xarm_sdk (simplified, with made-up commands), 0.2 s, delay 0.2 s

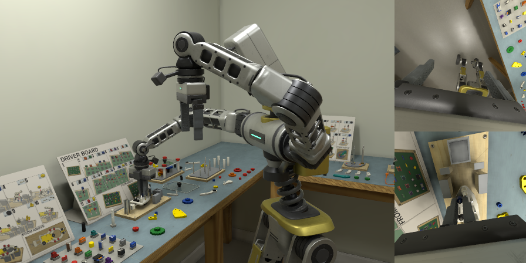R 448 -456 60, 0 0 -100, -75 66 0, 12. L 402 236 462, 0 0 -100, 0 -100 0, 110. Base. Camera 631 1094 629, -27 -94 -19, -96 28 -2
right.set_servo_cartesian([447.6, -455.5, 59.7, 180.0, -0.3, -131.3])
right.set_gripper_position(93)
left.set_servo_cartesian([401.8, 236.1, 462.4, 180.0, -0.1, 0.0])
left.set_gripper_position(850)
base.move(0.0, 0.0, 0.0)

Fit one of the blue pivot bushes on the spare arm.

right.set_servo_cartesian([447.6, -455.5, 55.7, 180.0, -0.2, -131.3])
right.set_gripper_position(2)
